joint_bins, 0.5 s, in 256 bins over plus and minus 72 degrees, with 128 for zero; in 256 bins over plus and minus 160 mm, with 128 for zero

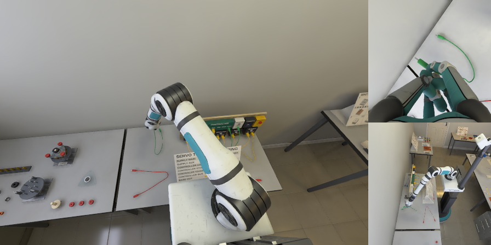R joints -29 61 87 -44 6 -92, 674 318 991, 43 15 -89, -87 32 -37, 19, tips 0 33 85, 5 -4 143, -6 -10 125, -7 3 144, 18 6 101. Torso joints 937. Base. Camera 17 179 1874, 59 -9 -80, -14 -99 0

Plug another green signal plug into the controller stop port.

123 94 157 139 133 120 45 128 128 128 128 128 128 128 128 128 128 128 128 128 128 128 128 128 128 128
